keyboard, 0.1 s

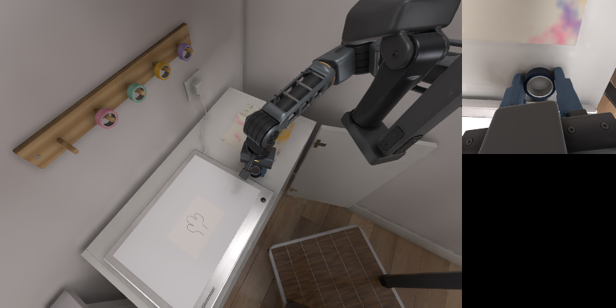R 60 633 322, 0 100 1, 95 0 -30, 41. Camera 1446, -3 85 52, 100 4 0

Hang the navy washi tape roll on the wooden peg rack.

> r10 x7
